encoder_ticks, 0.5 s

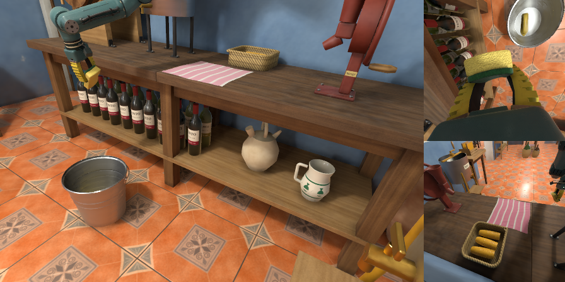R joints 80 -24 39 58 -9 -86 -119, -57 -243 666, -19 20 -96, 62 -74 -28, 44. Torso joints 407. Base. Camera 1064 -292 980, -73 45 -51, 49 87 7
2963,1780,2489,2705,1944,1065,696,44,407,0,0,2048

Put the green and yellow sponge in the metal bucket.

2827,2045,2303,2385,2005,1416,449,41,407,0,0,2048
